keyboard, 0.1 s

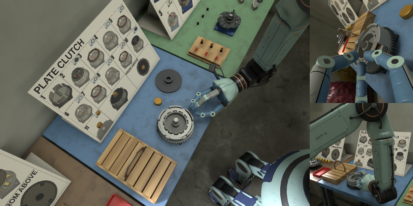R 100 665 272, -86 20 -46, 17 98 11, 11, tips 0 -14 147, 12 7 146, -12 7 147. Base. Camera 747, -5 91 41, 100 6 0

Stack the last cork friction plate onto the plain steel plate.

> a2 r1 i1 l3
